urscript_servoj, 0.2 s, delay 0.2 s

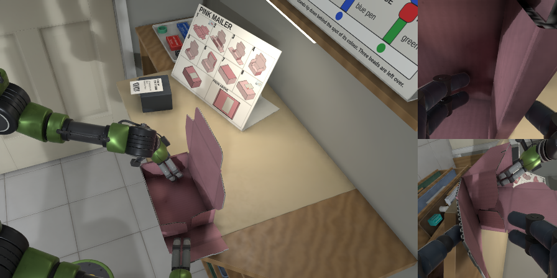R joints 29 -7 85 32 -85 -102, 429 -201 72, 35 89 -31, 12 28 95, 48, tips 0 -34 146, 12 31 147, -12 31 147. L joints -27 0 82 -44 -81 -49, 508 106 23, 42 -7 -90, 5 100 -6, 40, tips 0 29 146, 12 -28 146, -12 -28 147. Torso joints 707. Base. Camera 293 -685 961, 27 66 -70, 93 -38 1
servoj([0.5125, -0.1148, 1.4852, 0.5549, -1.4798, -1.7873]) # right
rq_move(158) # right
set_thumb([0.000, -0.034, 0.146]) # right
set_index([0.012, 0.031, 0.147]) # right
set_middle([-0.012, 0.031, 0.147]) # right
servoj([-0.4719, 0.0014, 1.4263, -0.7635, -1.4169, -0.8542]) # left
rq_move(174) # left
set_thumb([0.000, 0.029, 0.146]) # left
set_index([0.012, -0.028, 0.146]) # left
set_middle([-0.012, -0.028, 0.147]) # left
set_torso([0.707])
set_base([0.000, 0.000, 0.0000])

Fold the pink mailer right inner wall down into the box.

servoj([0.4456, 0.1257, 1.0055, 1.0355, -1.5761, -2.0747]) # right
rq_move(195) # right
set_thumb([0.000, -0.032, 0.146]) # right
set_index([0.012, 0.030, 0.146]) # right
set_middle([-0.012, 0.030, 0.146]) # right
servoj([-0.4775, 0.0083, 1.3990, -0.7738, -1.4134, -0.8384]) # left
rq_move(162) # left
set_thumb([0.000, 0.030, 0.145]) # left
set_index([0.012, -0.039, 0.149]) # left
set_base([0.000, 0.000, 0.0001])
